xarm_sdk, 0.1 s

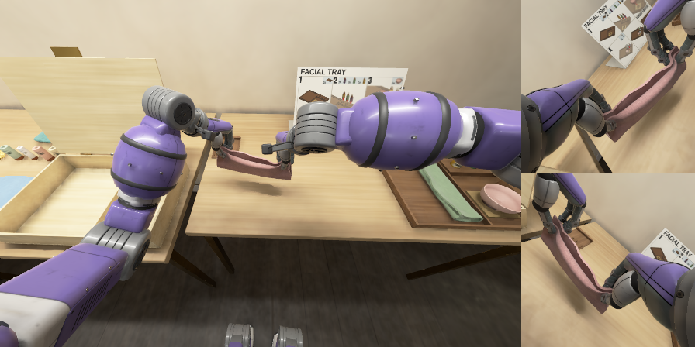R 503 -41 149, 1 -1 -100, 98 18 1, 4, tips 15 37 124, 21 55 126, 4 56 125, -13 50 122. L 541 134 149, 0 0 -100, -90 43 0, 5, tips 16 -36 123, 21 -56 125, 4 -57 124, -13 -52 121. Base. Head 3 51. Camera 157 6 519, 64 3 -77, 5 -100 0
right.set_servo_cartesian([502.9, -41.3, 148.9, 179.6, 0.5, 100.5])
right.set_gripper_position(37)
right.move_thumb(14.6, 36.8, 124.3)
right.move_index(20.9, 55.4, 125.5)
right.move_middle(4.4, 56.4, 125.2)
right.move_ring(-12.8, 50.5, 121.7)
left.set_servo_cartesian([541.2, 133.9, 149.0, -179.9, -0.2, -115.3])
left.set_gripper_position(46)
left.move_thumb(16.3, -36.3, 123.4)
left.move_index(20.6, -56.2, 124.8)
left.move_middle(4.0, -56.8, 124.4)
left.move_ring(-12.9, -52.4, 121.3)
base.move(0.0, 0.0, 0.0)
head.move(2.8, 50.6)

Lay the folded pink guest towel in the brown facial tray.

right.set_servo_cartesian([504.3, -43.2, 148.1, 179.7, 0.3, 100.5])
right.set_gripper_position(0)
right.move_thumb(16.5, 48.2, 120.6)
right.move_index(20.3, 47.9, 123.0)
right.move_middle(4.6, 53.4, 124.0)
right.move_ring(-12.8, 50.4, 121.7)
left.set_servo_cartesian([542.6, 132.1, 148.5, -180.1, -0.1, -115.3])
left.set_gripper_position(0)
left.move_thumb(16.0, -45.0, 120.4)
left.move_index(20.3, -50.7, 123.0)
left.move_middle(4.1, -55.3, 123.5)
left.move_ring(-12.9, -52.3, 121.3)
base.move(13.3, -13.3, -3.3)
